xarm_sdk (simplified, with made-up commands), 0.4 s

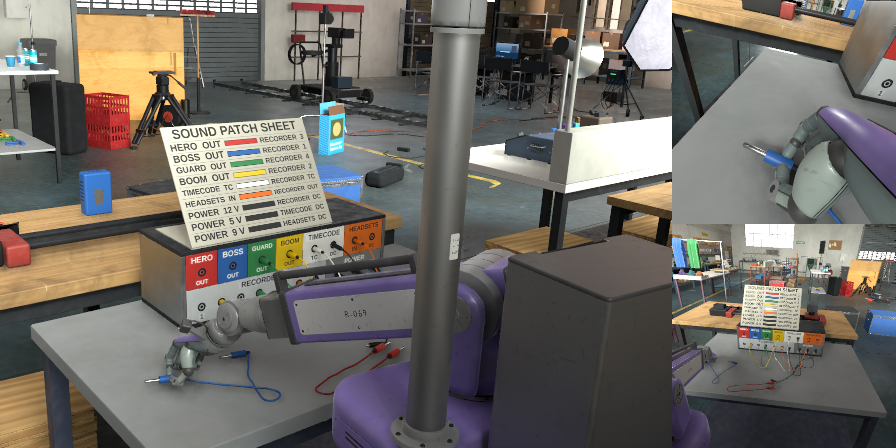R 621 287 9, 2 46 -89, 100 -4 0, 0, tips 18 36 104, 19 59 104, 7 33 70, -8 29 64, -17 31 57. Base. Camera -695 729 751, 81 -51 -28, -52 -85 4
arm.set_servo_cartesian([621.1, 286.6, 8.6, 179.8, -27.2, 87.6])
arm.set_gripper_position(0)
arm.move_thumb(18.1, 36.1, 104.1)
arm.move_index(19.2, 58.6, 103.9)
arm.move_middle(6.7, 32.6, 69.8)
arm.move_ring(-7.7, 29.0, 63.6)
arm.move_little(-17.1, 31.0, 56.6)
base.move(0.0, 0.0, 0.0)

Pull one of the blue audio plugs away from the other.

arm.set_servo_cartesian([621.5, 285.7, 1.7, 179.8, -27.2, 87.5])
arm.set_gripper_position(3)
arm.move_thumb(18.3, 49.0, 94.1)
arm.move_index(20.9, 48.6, 98.8)
arm.move_middle(6.6, 32.7, 69.8)
arm.move_ring(-7.9, 29.2, 62.4)
arm.move_little(-16.7, 31.1, 57.7)
base.move(-0.1, 0.2, 0.0)
